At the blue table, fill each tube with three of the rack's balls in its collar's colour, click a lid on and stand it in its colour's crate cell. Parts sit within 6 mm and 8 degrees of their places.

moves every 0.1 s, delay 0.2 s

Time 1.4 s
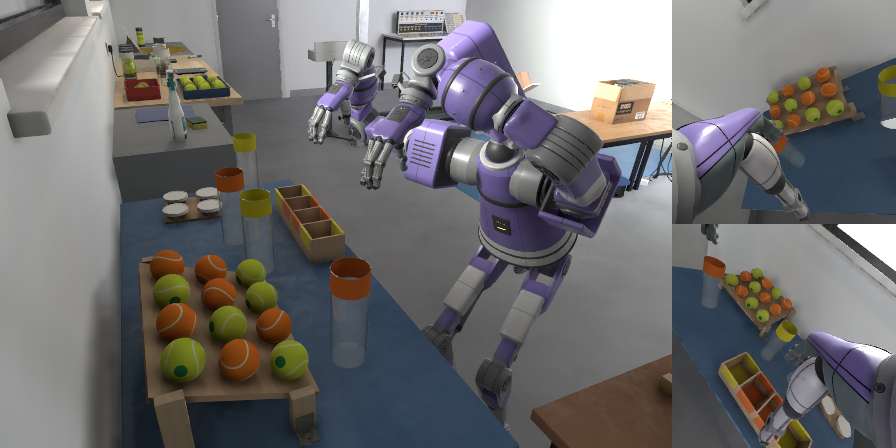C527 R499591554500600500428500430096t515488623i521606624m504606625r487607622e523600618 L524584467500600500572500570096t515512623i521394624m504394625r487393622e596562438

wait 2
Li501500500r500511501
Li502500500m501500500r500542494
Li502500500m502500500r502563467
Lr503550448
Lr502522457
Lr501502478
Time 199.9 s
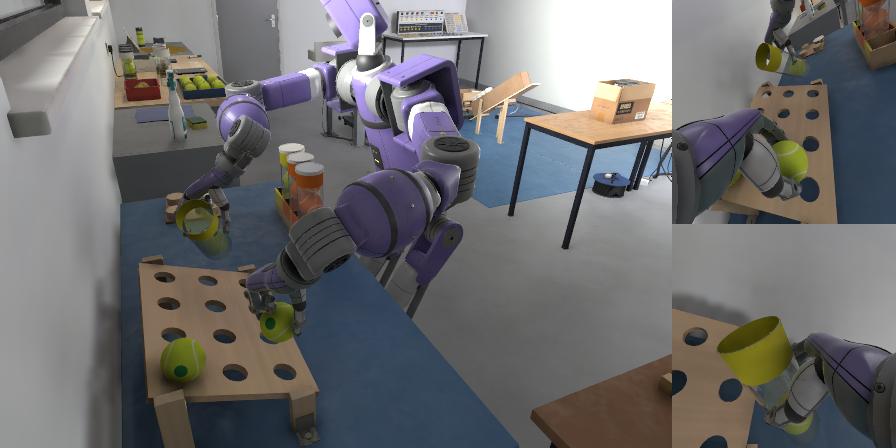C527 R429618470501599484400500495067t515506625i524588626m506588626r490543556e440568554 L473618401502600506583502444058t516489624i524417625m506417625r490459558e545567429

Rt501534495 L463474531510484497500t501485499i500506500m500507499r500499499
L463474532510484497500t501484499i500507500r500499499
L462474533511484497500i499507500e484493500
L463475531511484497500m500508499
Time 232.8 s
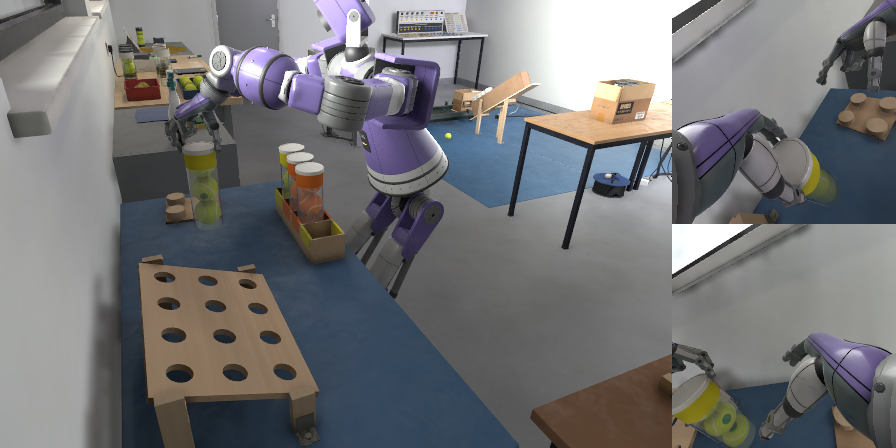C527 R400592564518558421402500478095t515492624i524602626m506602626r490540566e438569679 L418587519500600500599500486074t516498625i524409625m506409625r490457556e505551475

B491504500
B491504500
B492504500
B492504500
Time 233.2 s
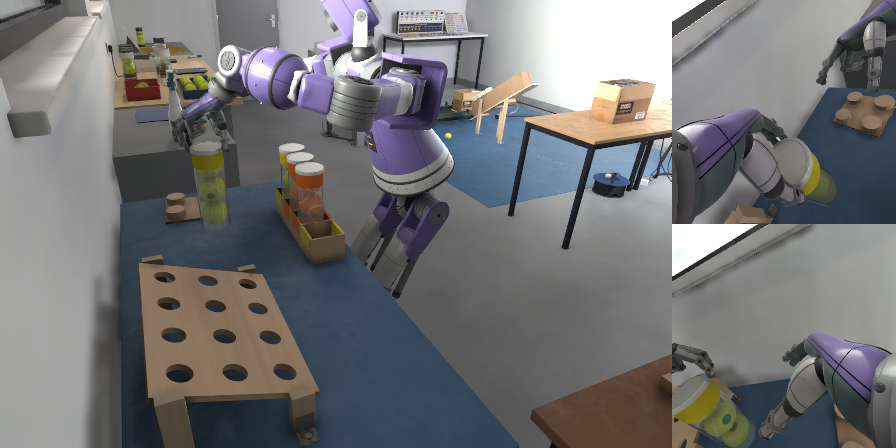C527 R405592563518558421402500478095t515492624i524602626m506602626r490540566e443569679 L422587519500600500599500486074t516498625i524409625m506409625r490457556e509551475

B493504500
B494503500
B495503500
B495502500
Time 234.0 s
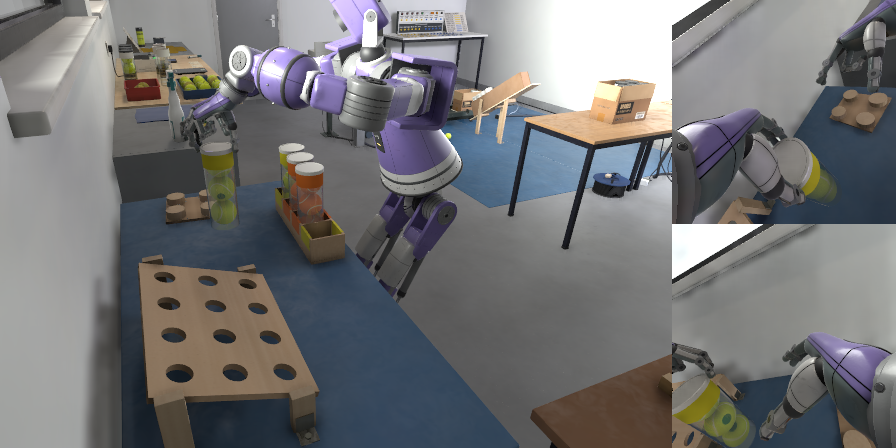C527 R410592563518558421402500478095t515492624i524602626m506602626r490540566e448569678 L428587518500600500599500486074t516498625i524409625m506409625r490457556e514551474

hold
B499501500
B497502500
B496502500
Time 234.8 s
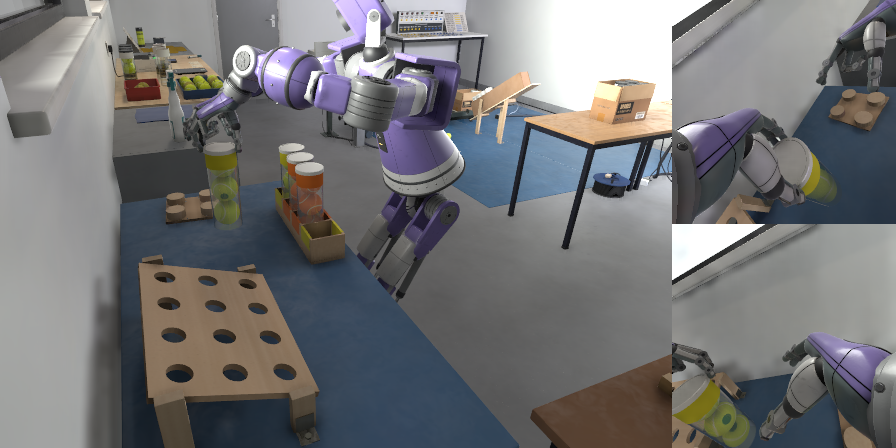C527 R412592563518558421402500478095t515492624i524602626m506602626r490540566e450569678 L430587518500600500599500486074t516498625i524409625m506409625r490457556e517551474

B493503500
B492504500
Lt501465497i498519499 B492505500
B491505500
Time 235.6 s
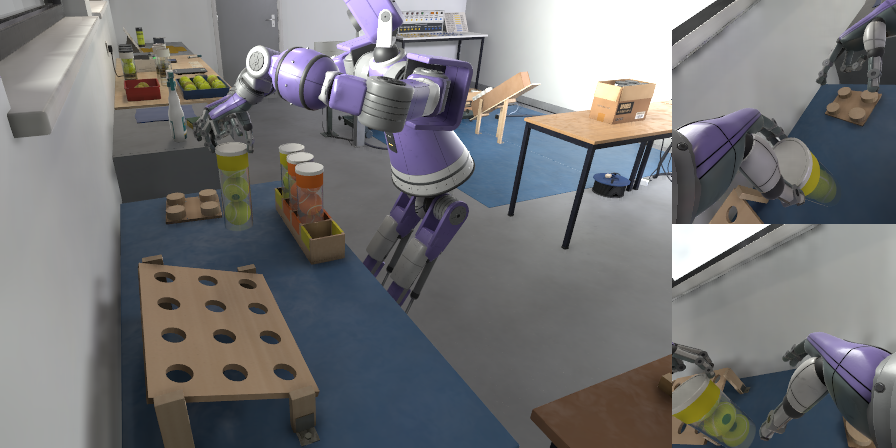C527 R420592562518558421402500478095t515492624i524602626m506602626r490540566e458569678 L438587518500600500599500486074t515498625i524410625m506409625r490457556e524551474

B490505500
B491505500
B491505500
B491504500
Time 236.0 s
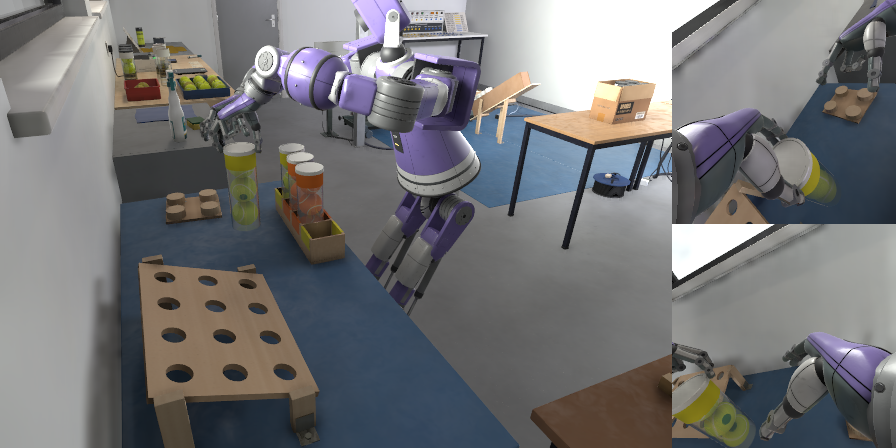C527 R425592562518558421402500478095t515492624i524602626m506602626r490540566e463569678 L442587517500600500599500486074t515498625i524410625m506409625r490457556e529551474

B491504500
B492504500
B493504500
B493503500
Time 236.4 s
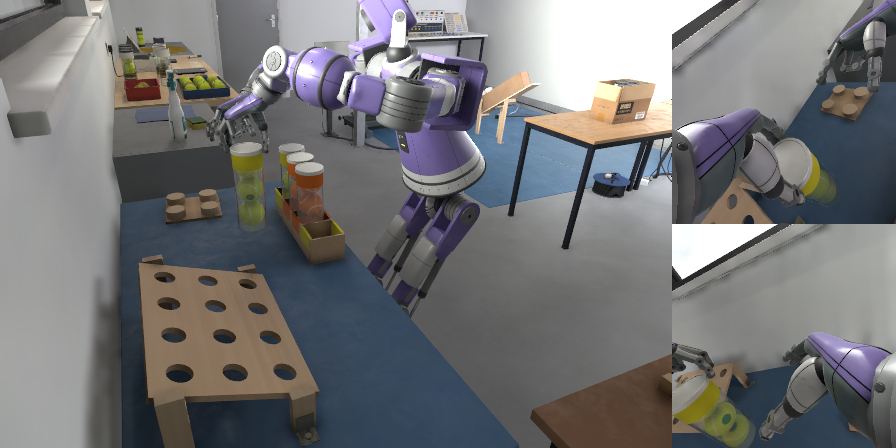C527 R429592562518558421402500478095t515492624i524602626m506602626r490540566e467569677 L447587517500600500599500486074t515498625i524410625m506409625r490457556e533551473

B494503500
B495503500
B496502500
B496501500
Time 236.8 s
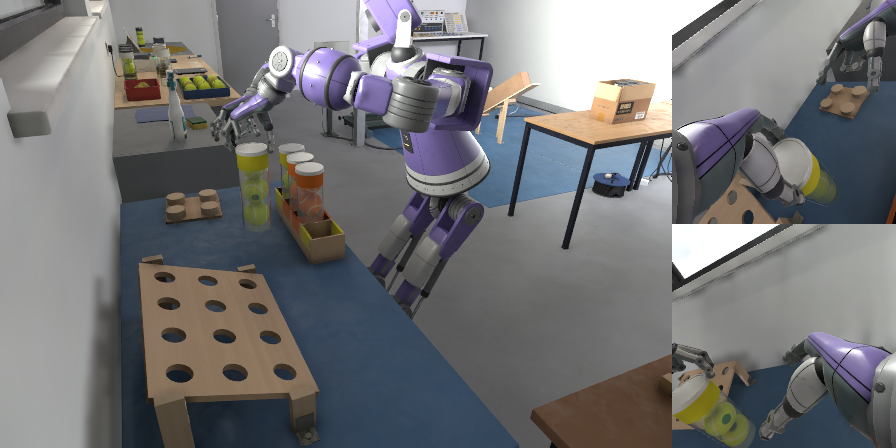C527 R432592562518558421402500478095t515492624i524602626m506602626r490540566e470569677 L449587517500600500599500486074t515498625i524410625m506409625r490457556e536551473

B497501500
hold
hold
hold
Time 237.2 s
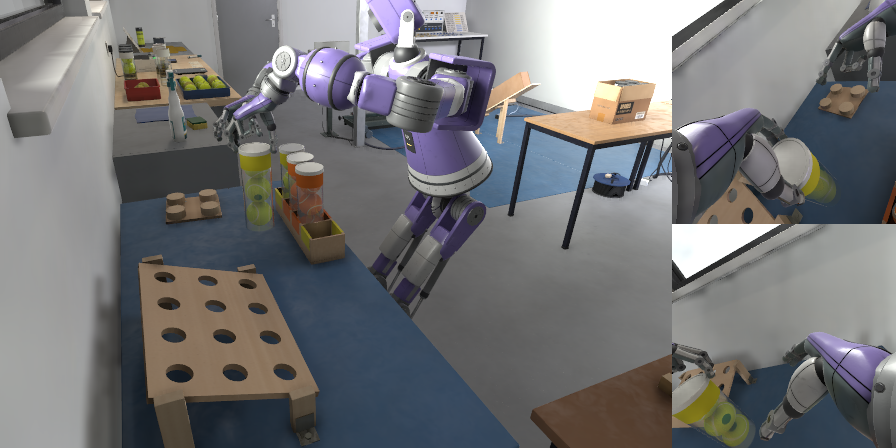C527 R433592562518558421402500478095t515492624i524602626m506602626r490540566e471569677 L451587517500600500599500486074t515498625i524410625m506409625r490457556e537551473

B499501500
B497502500
B496502500
B495502500
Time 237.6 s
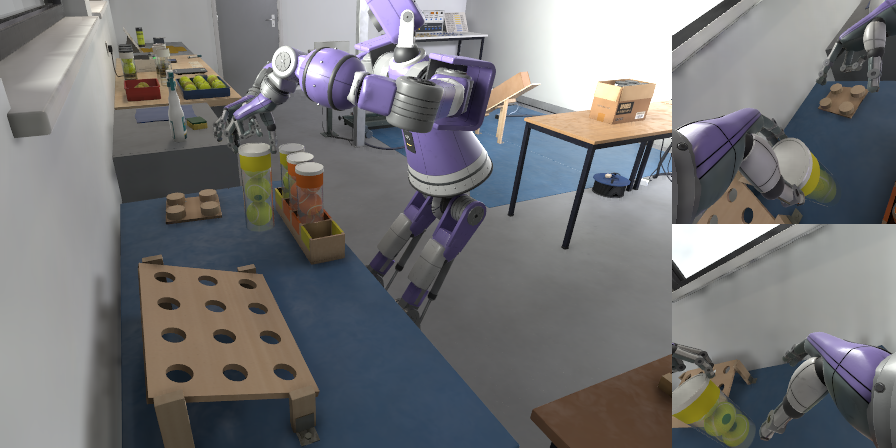C527 R433593562518558421402500478095t515492624i524602626m506602626r490540566e472569677 L451587517500600500599500486074t515498625i524410625m506409625r490457556e538551473

B494503500
B493503500
B493504500
B493504500
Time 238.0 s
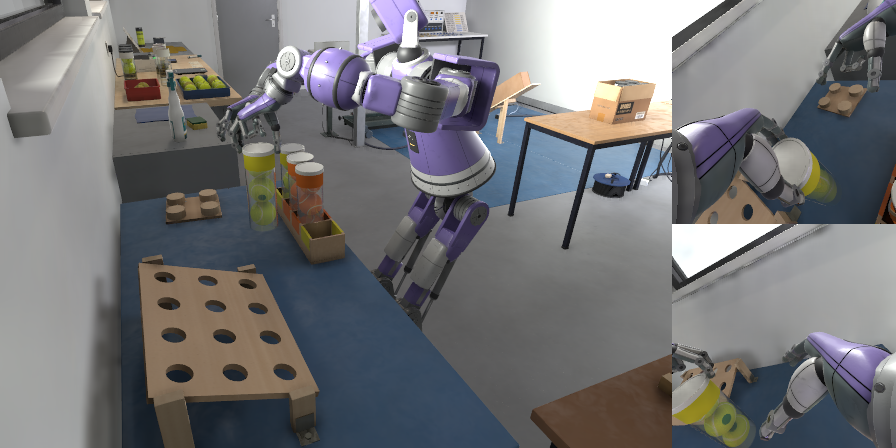C527 R436592562518558421402500478095t515492624i524602626m506602626r490540566e474569677 L454587517500600500599500486074t515498625i524410625m506409625r490457556e541551473

B492504500
B491504500
B490505500
Lt503465497i497519500m501516498 B490505500
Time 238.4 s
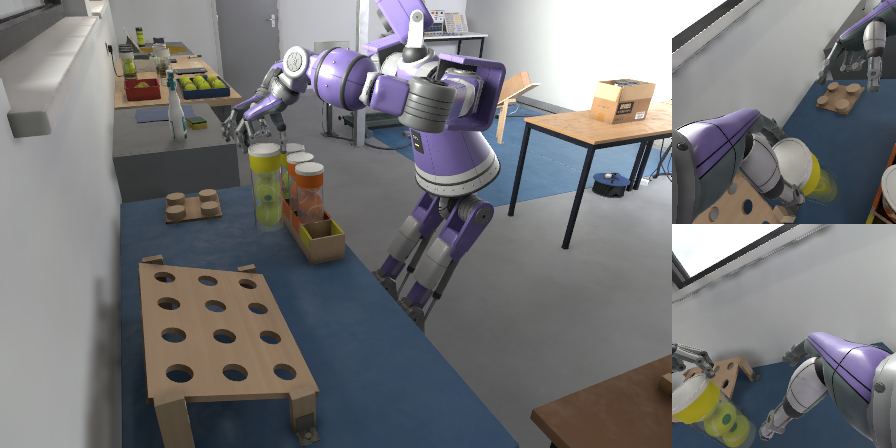C527 R440592561518558421402500478095t515492624i524602626m506602626r490540566e478569677 L458587516500600500599500486074t515498625i524410625m506409625r490457556e544551473

B490505500
B491505500
B491504500
B491504500
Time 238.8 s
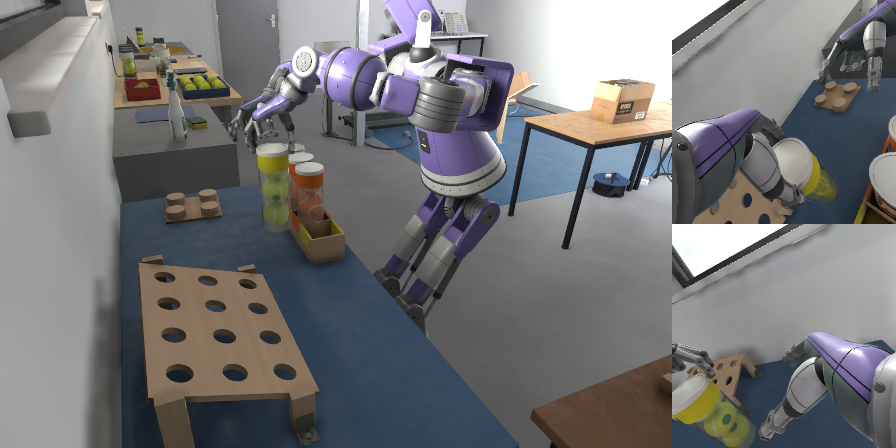C527 R445592561518558421402500478095t515492624i524602626m506602626r490540566e483569676 L462587516500600500599500486074t516498625i523409626m507409625r490457556e549551472

B491504500
B491505500
B492504500
B492504500
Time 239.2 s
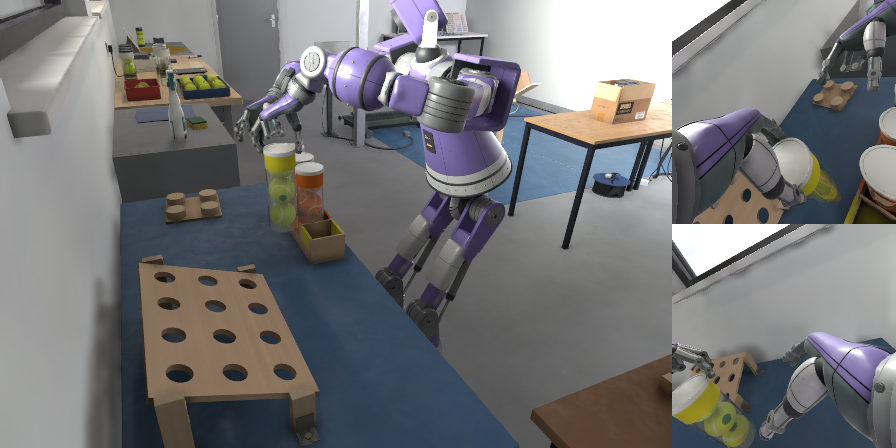C527 R449592561518558421402500478095t515492624i524602626m506602626r490540566e487569676 L467587516500600500599500486074t516498625i523409626m507409625r490457556e553551472

B493503500
B494503500
B495503500
B496502500
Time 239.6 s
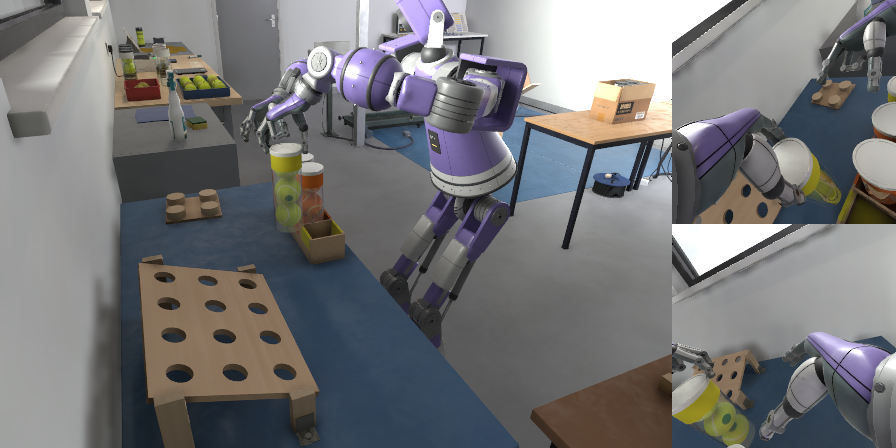C527 R453592561518558421402500478095t515492624i524602626m506602626r490540566e490569676 L470587516500600500599500486074t516498625i523409626m507409625r490457556e557551472

B497501500
B498501500
hold
hold
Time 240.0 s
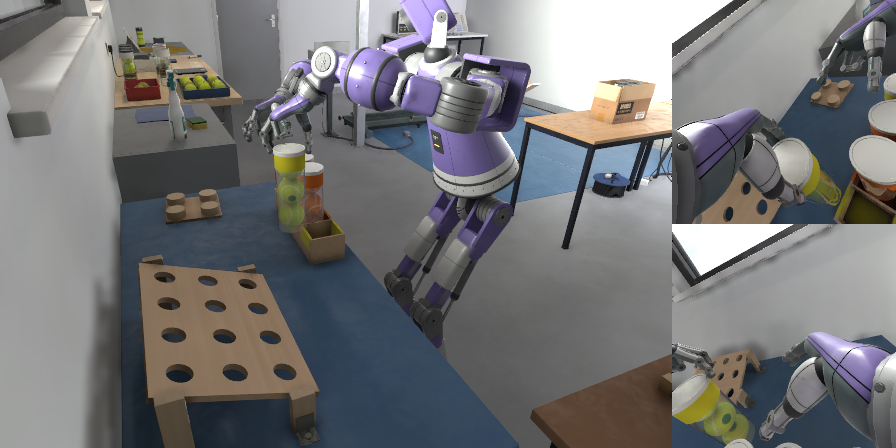C527 R454592561518558421402500478095t515492624i524602626m506602626r490540566e492569676 L472587516500600500599500486074t516498625i523409626m507409625r490457556e558551472

hold
hold
hold
hold
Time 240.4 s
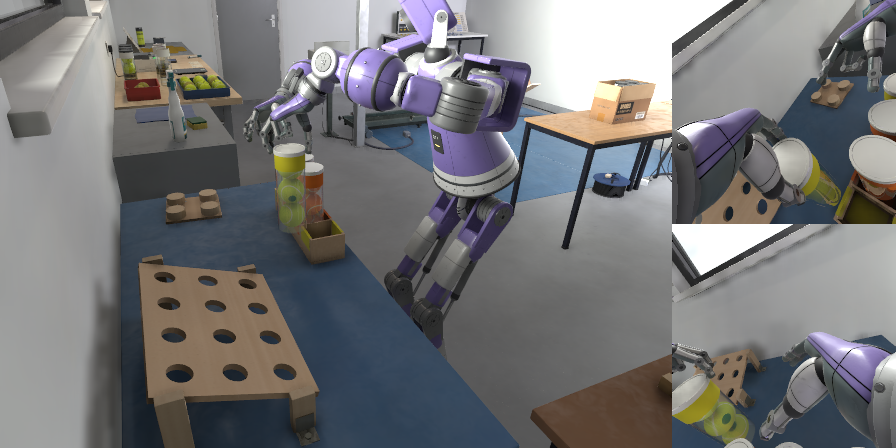C527 R454592560518558421402500478095t515492624i524602626m506602626r490540566e492569676 L472587515500600500599500486074t516498625i523409626m507409625r490457556e558551472

Lt501465497i499519499m500516498
L502499501
L507499503
L515499506
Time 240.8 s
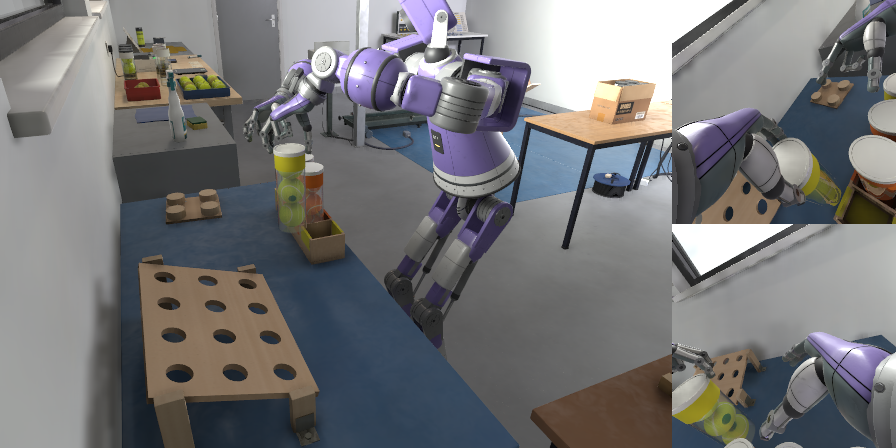C527 R454592560518558421402500478095t515492624i524602626m506602626r490540566e492569676 L472587516500600500599500486074t515499625i524410626m506409625r490457556e558551472

L524499509
L531499513
L534499514
L530499512
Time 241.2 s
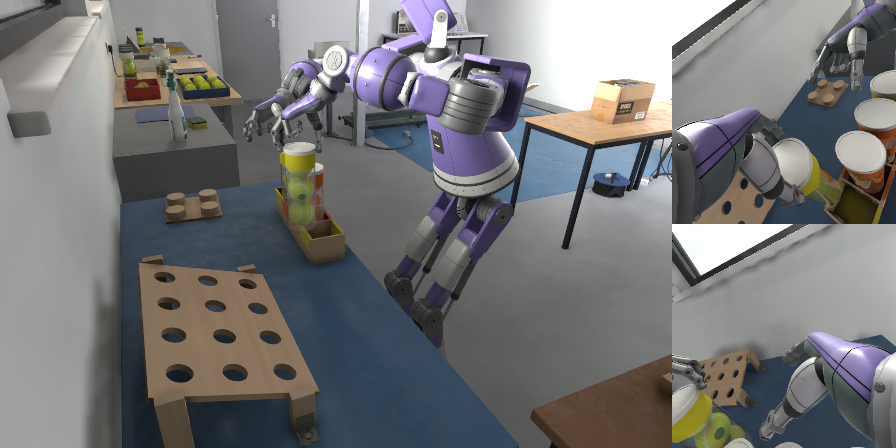C527 R454592560518558421402500478095t515492624i524602626m506602626r490540566e492569676 L481587519500600500599500486074t515499625i524410626m506409625r490457556e564551469

L521499508
L511499505
L504500502
hold
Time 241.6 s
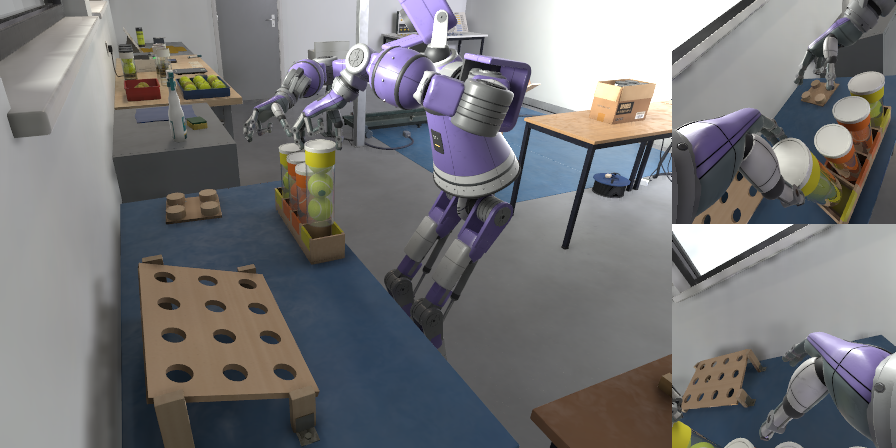C527 R454592560518558421402500478095t515492624i524602626m506602626r490540566e492569676 L491587523499600500599501486074t515499625i524410626m506409625r490457556e569551468

hold
L500499500
hold
L500501500
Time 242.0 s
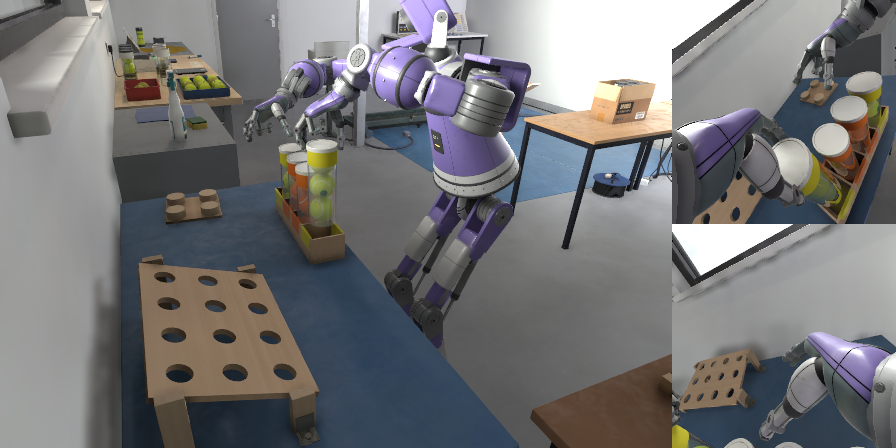C527 R454592560518558421402500478095t515492624i524602626m506602626r490540566e492569676 L491587523500600500599500486074t515499625i524410626m506409625r490457556e569551468

L499506501e500499500
L499512501
L499517501
L500523501t503465497
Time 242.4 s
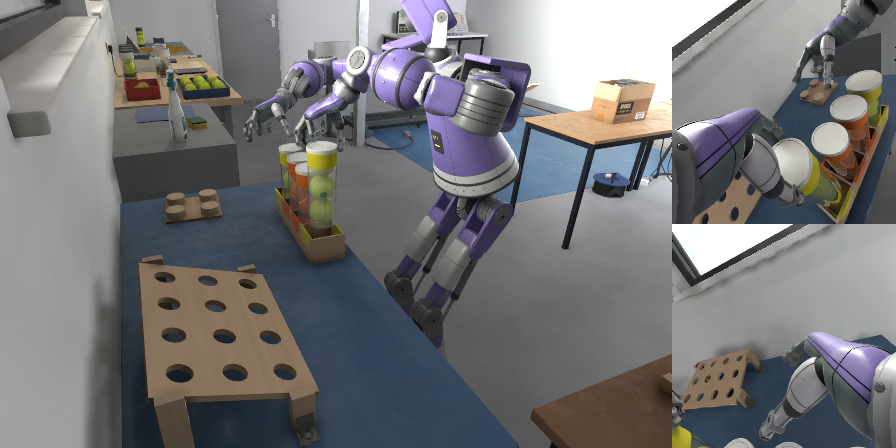C527 R454592560518558421402500478095t515492624i524602626m506602626r490540566e492569676 L491590524500600500599500486074t515499625i524410626m506409625r490457556e569552468

L500528500
L500530500
L500529500
L500524500
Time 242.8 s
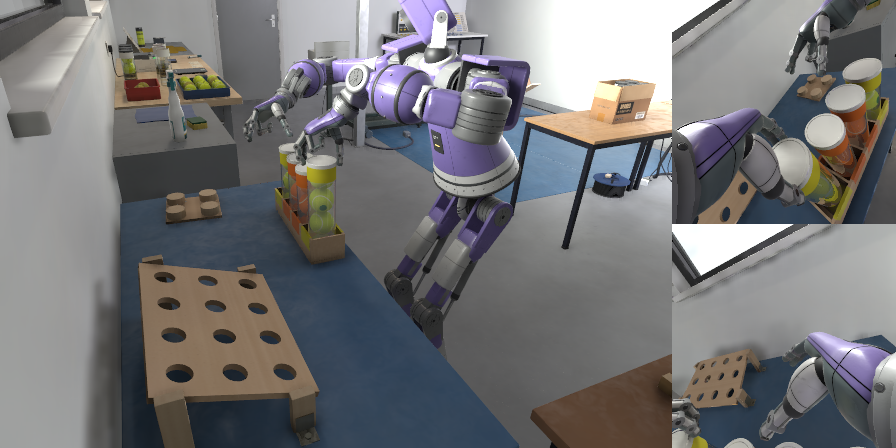C527 R454592560518558421402500478095t515492624i524602626m506602626r490540566e492569676 L491601524500600500599500486074t515499625i524410626m506409625r490457556e569557467

L500518500
L501512500e501502500
L500505500
hold
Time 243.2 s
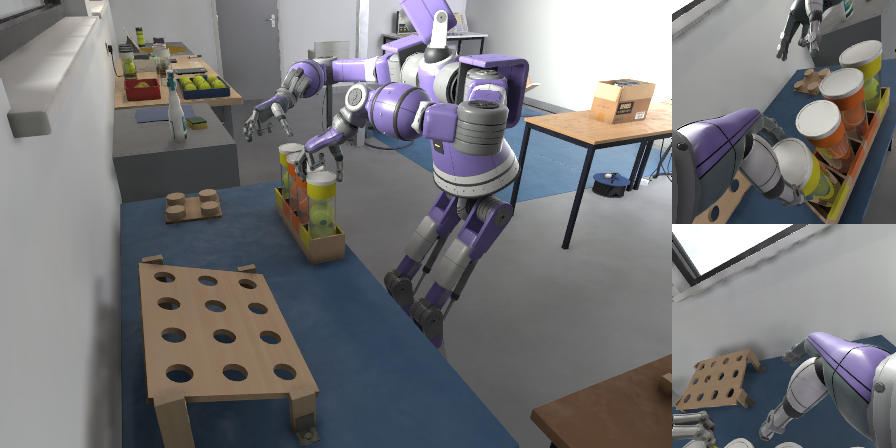C527 R454592560518558421402500478095t515492624i524602626m506602626r490540566e492569676 L491610524500600500599500486074t516499625i524410626m506409625r490457556e569561467

hold
hold
hold
L501500500t502477499i498512500m500510499
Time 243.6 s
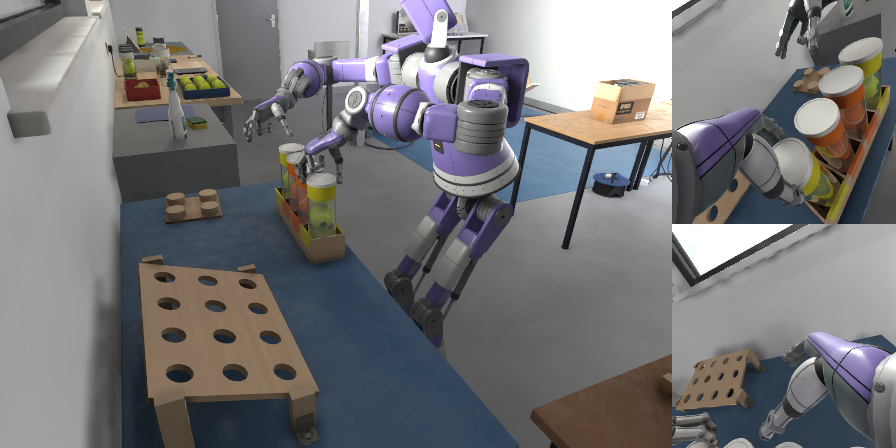C527 R454592560518558421402500478095t515492624i524602626m506602626r490540566e492569676 L490610524500600500599500486074t516499625i524410626m506409625r490457556e569561467

Lt500495500i500503500m500502500
Lt500501500i500499500m500499500
Lt500501500i500499500m500499500
Lt500501500i500498500m500498500
